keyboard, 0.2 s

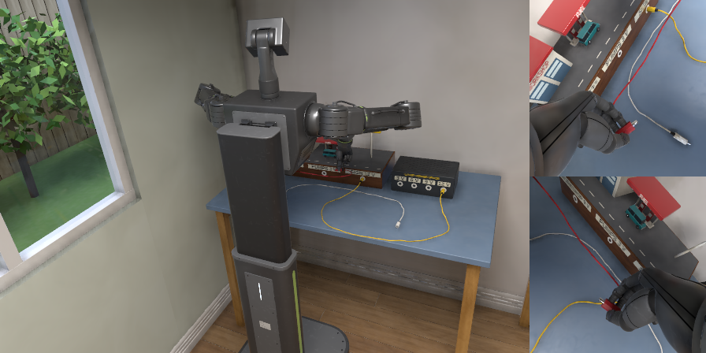R 231 844 1649, -21 90 -37, 22 42 88, 8, tips 13 29 104, 20 50 105, 5 50 105, -8 36 47, -18 35 42. L -34 845 1800, -33 86 -40, -67 -51 -54, 8, tips 13 -30 104, 19 -51 105, 4 -50 105, -8 -36 47, -18 -35 43. Base. Camera 1806, -5 46 89, 99 11 0

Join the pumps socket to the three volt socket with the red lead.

R> d26 s7 e13 x8 L> d26 s6 k1 q14 j1 x8
